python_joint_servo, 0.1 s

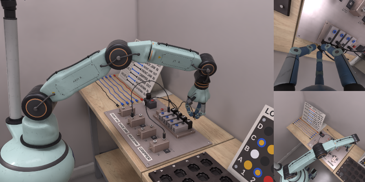R joints 34 47 51 14 79 -113, 544 -317 126, 4 17 -99, 24 96 17, 15, tips 0 -19 147, 12 6 150, -12 8 150. Torso joints 255. Camera -279 -1015 755, 53 73 -44, 81 -59 -2
arm.servo_j([0.588, 0.819, 0.887, 0.250, 1.375, -1.972])
arm.gripper.move(0.015)
arm.move_thumb(0.000, -0.019, 0.147)
arm.move_index(0.012, 0.006, 0.150)
arm.move_middle(-0.012, 0.008, 0.150)
torso.move(0.255)

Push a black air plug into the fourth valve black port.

arm.servo_j([0.629, 0.837, 0.896, 0.387, 1.422, -2.026])
arm.gripper.move(0.001)
arm.move_index(0.008, 0.006, 0.149)
arm.move_middle(-0.008, 0.006, 0.148)
